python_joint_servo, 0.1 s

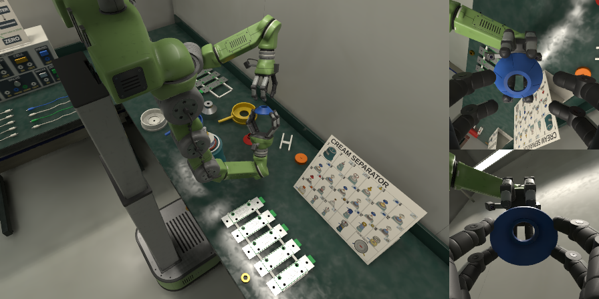R joints 7 5 -7 62 -70 129 68, 449 -144 1124, 29 35 89, 47 -86 19, 60, tips 19 -38 146, 18 38 146, -18 37 146, -18 -38 146. L joints -26 16 77 21 141 158 -4, 469 -114 1170, -28 -36 -89, 83 37 -41, 57, tips 19 37 137, 18 -37 137, -18 -37 137, -18 36 137. Torso joints 834. Base. Camera -136 -773 1919, 34 54 -77, 83 -55 -2
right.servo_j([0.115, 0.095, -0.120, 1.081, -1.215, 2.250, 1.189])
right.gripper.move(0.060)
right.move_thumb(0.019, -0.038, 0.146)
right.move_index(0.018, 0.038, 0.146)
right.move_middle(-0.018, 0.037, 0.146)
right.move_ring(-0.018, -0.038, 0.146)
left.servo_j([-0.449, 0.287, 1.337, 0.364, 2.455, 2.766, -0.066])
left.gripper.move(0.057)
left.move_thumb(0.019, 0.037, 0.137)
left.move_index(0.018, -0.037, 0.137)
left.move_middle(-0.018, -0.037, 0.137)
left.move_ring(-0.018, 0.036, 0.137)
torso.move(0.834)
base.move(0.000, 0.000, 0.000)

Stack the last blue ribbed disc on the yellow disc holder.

right.gripper.move(0.045)
right.move_thumb(0.018, -0.026, 0.144)
right.move_index(0.021, 0.018, 0.142)
right.move_middle(-0.015, 0.018, 0.142)
right.move_ring(-0.015, -0.018, 0.142)
left.servo_j([-0.478, 0.275, 1.297, 0.425, 2.480, 2.743, -0.014])
left.move_index(0.018, -0.036, 0.137)
